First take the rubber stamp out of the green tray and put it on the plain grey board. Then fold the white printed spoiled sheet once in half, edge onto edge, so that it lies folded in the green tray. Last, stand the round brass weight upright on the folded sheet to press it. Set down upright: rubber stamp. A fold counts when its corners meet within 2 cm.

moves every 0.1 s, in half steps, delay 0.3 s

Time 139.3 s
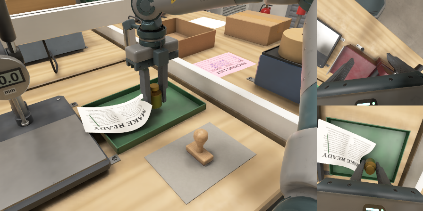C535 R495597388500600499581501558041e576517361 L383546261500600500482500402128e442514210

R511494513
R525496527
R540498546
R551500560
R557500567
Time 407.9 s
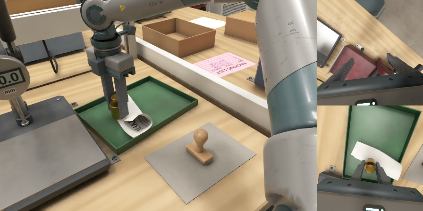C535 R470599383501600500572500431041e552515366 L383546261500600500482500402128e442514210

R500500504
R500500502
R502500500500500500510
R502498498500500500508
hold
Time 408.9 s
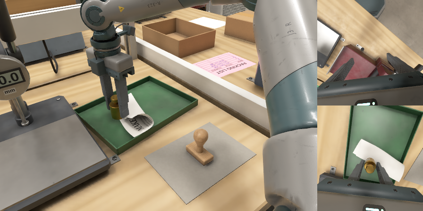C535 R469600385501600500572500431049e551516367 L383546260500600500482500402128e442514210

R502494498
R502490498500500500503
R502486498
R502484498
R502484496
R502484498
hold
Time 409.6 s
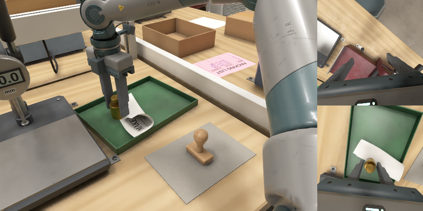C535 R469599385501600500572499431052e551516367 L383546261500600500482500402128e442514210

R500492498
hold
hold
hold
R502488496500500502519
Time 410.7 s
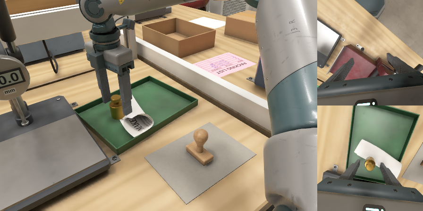C535 R469596385500600500573500432079e552514366 L383546261500600500482500402128e442514210

R504520494504492504503e512522511
R502524496 Le500506506
R502524496
hold
R502510498
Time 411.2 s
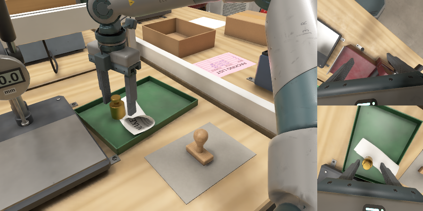C535 R471596383496600503581505441082e557516366 L383546260500600500482500402128e442514210

hold
hold
hold
hold
R500502498
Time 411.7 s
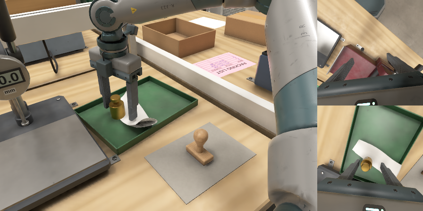C535 R471599383495600504581506442082e558518367 L383546260500600500482500402128e442514210

R500504498
R502508498
R502510498
R502510498
R500508498
R500506498
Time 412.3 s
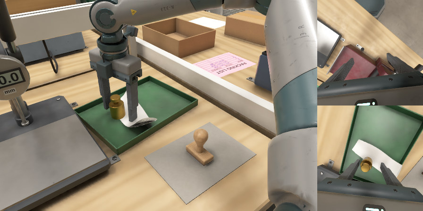C535 R471600383495600504581506442082e557518367 L383546260500600500482500402128e442514210

hold
R502500498
hold
hold
hold
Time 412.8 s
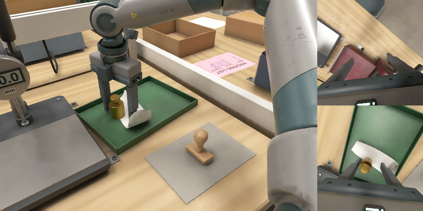C535 R471602383495600504581506442082e557519367 L383546260500600500482500402128e442514210

hold
R504498496502502502496
R506498494
R506498494500502502496
R506498494
R506498494500500500496
R508498494
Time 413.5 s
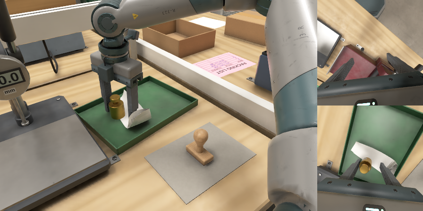C535 R471602383495600504581507441074e558519367 L383546260500600500482500402128e442514210

R508498494502500500496
R508498494500502500500
R506498494500502500497
R506498494
R506498494500500500496
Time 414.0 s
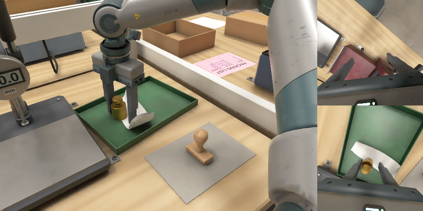C535 R472602382495600504580507441066e559518367 L383546260500600500482500402128e442514210

R508498494
R508498494
hold
hold
hold
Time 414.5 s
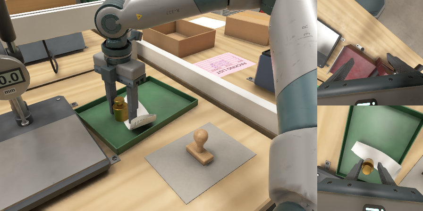C535 R473602381495600504580507440059e560518367 L383546260500600500482500402128e442514210

R502498498500502500496
hold
hold
hold
hold
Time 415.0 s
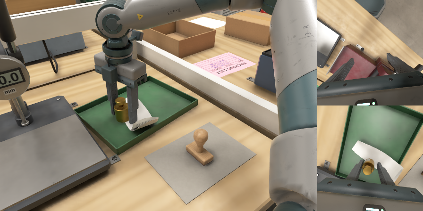C535 R474602381495600504580507440055e560518366 L383546260500600500482500402128e442514210

hold
R502500498
R502502498502500502500
hold
R502504496
R502504498502500502500
hold
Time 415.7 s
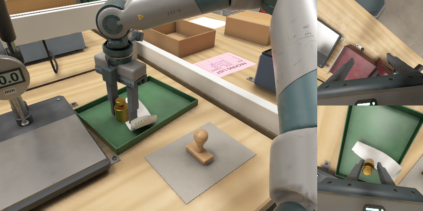C535 R474602381494600504580507440055e560518366 L383546260500600500482500402128e442514210

R500502498
R498502500500500502496
R496504500
R494504500500500502493
R494502502
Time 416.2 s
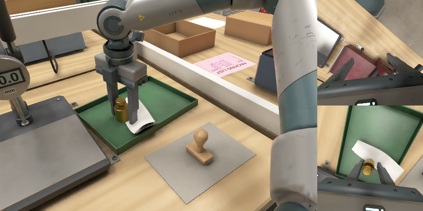C535 R474602381494600505580508440054e561518366 L383546260500600500482500402128e442514210

R494502502502500502496
hold
R496502500
hold
hold
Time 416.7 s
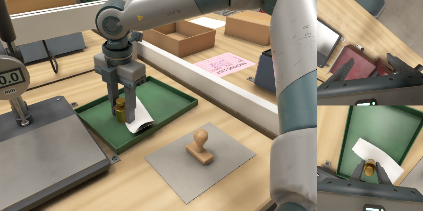C535 R473603382494600505580508440044e560518367 L383546260500600500482500402128e442514210

hold
R500500498500500502490
R500500498500500502490
R500500498500500502490
R500500498502500502490
R500500498502500502490
R498500500
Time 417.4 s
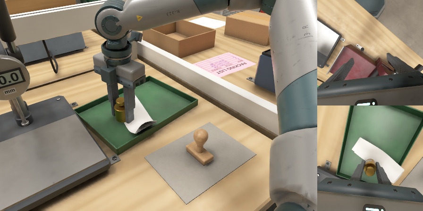C535 R473603382494600505580508440041e560518367 L383546260500600500482500402128e442514210

R494500504
R492500506502500502500
R490500510
R490500510502500504500
R490500510
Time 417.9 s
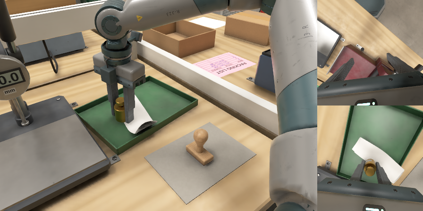C535 R472603382494600505580508440041e560518367 L383546260500600500482500402128e442514210

hold
R496500504502500502500
hold
hold
hold
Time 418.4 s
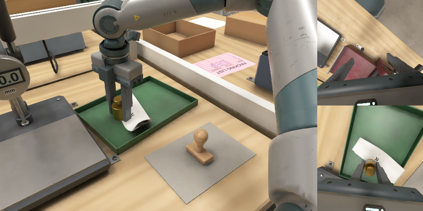C535 R471603384493600505579509440041e558519367 L383546260500600500482500402128e442514210

R500500498498500498500
R500502498494500494500
R498504498490500490500
R500504498491500488500
R500502500492500490500
R500502500496500494510
R500502498500500498509
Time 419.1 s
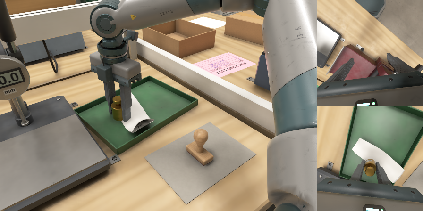C535 R470603384496600503580505440041e556519368 L383546260500600500482500402128e442514210

hold
R500498498
hold
R500492498
R500488498500500502503
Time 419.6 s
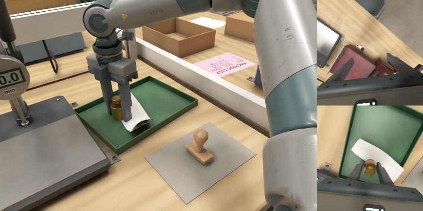C535 R470603384501600500580499440050e552519368 L383546260500600500482500402128e442514210

R500482498
R502478498
R502476498
R502476498
R502478498
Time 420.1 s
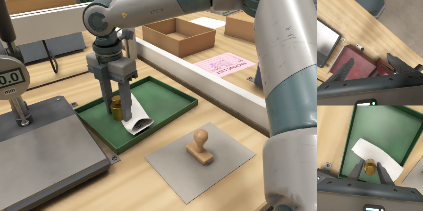C535 R470602384501600500580500440053e552519368 L383546261500600500482500402128e442514210

R502480498
R502484498
hold
hold
hold
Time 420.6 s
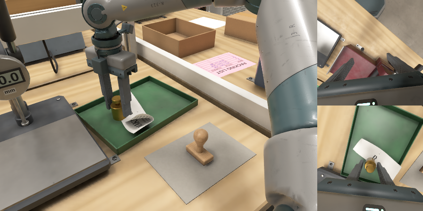C535 R470598384500600500580500440053e553517367 L383546260500600500482500402128e442514210

hold
R502492498500496500507
R502486498500490500500
R502484498500476502500
R500486496502464502500
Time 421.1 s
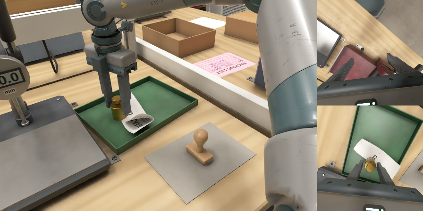C535 R470597384500600500580500440054e553517367 L383546261500600500482500402128e442514210

R500492496502454504500
R500494496502450502500
R502496498502448502500
R502496498502446502500e505534514
R502500498502446504500
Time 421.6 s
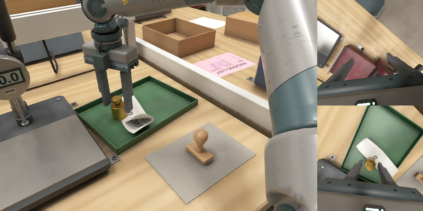C535 R470595384499600501590501456060e554518367 L383546260500600500482500402128e442514210

R502508496500448504500
R500518496500462502500
R500526496
R500526496
R502522498
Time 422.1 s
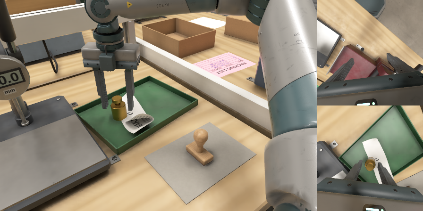C535 R470596384497600500599503490060e556524370 L383546261500600500482500402128e442515211

R502518498
R502516498
R502514498
R502512498
R502508496
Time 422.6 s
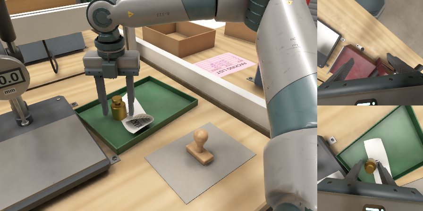C535 R470601384497600500600503496060e556527371 L383546260500600500482500402128e442515211

hold
hold
hold
R502502498
R504502498500500502497
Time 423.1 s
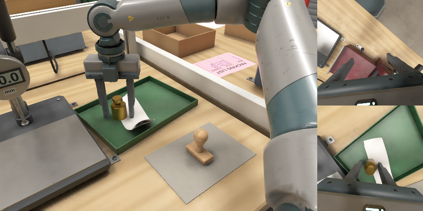C535 R470603384497600500600503496060e556528372 L383546260500600500482500402128e442515211

R506502498
R508500496500500502496
R508502496
R508502496500500500497
R508502498
R508500498500500500496
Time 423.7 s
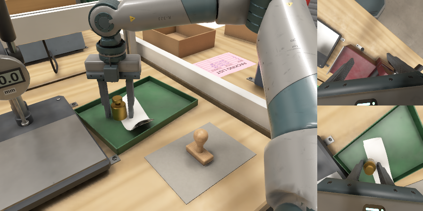C535 R470603384497600500600503496053e557528372 L383546260500600500482500402128e442515211

R508500498
R508500498
hold
R506500498
hold
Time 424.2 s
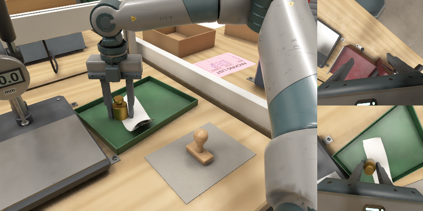C535 R471603384497600500600503497046e557528371 L383546260500600500482500402128e442515211

R504500498500500502496
hold
hold
hold
hold
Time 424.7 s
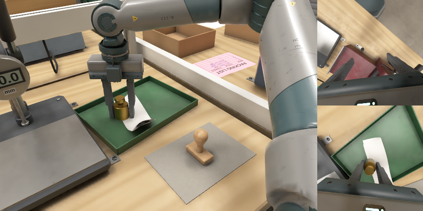C535 R472603384497600500600503497042e558528371 L383546260500600500482500402128e442515211

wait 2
R502498498
R500496498
R498494498
R496492498500500500507
R496488498
R498484498
R502482498
R504482498500500500503
R504480498
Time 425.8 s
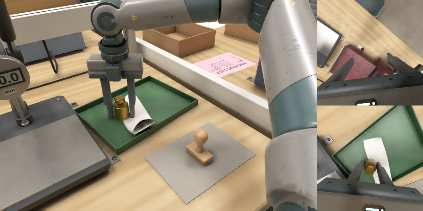C535 R472602384497600500600503497049e558528371 L383546261500600500482500402128e442515211

R504480498
R502478496
R502480496
R502484496
R504490498502500500503
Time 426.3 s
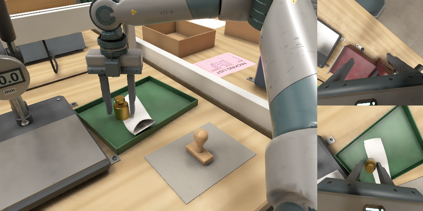C535 R472599384497600500600503497052e558527371 L383546261500600500482500402128e442515211

hold
R502496498
hold
hold
hold
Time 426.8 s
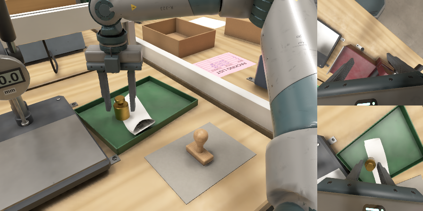C535 R472597384497600501600503497055e558525370 L383546260500600500482500402128e442515211

hold
R504498498500490500503
R506500498500480498505
R508500496500472496500
R508502496500472494500
R506508496500478494500
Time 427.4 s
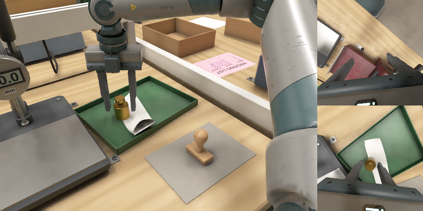C535 R472597384497600501600503499060e558525370 L383546260500600500482500402128e442515211

R504518498
R504520498
R502520498
R502516498
R502516498
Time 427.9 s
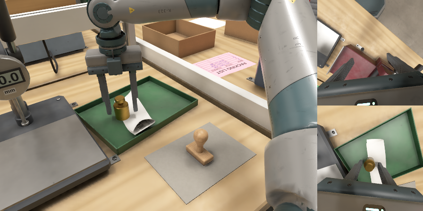C535 R473599383500600500599500513060e557527371 L383546260500600500482500402128e442515211

R502514498
R502512498
R502508498
hold
hold
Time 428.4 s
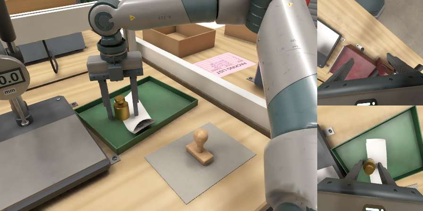C535 R473603384501600500599499514060e557529372 L383546261500600500482500402128e442515211

hold
hold
hold
R502500498500500502497
hold
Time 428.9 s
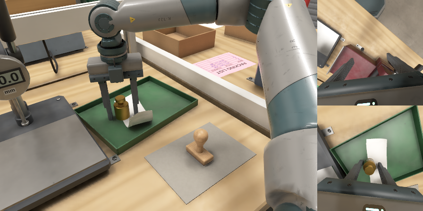C535 R473603383501600500599499514060e557529372 L383546260500600500482500402128e442515211

R502500498500500502494
hold
hold
R500500498500500500497
hold
hold
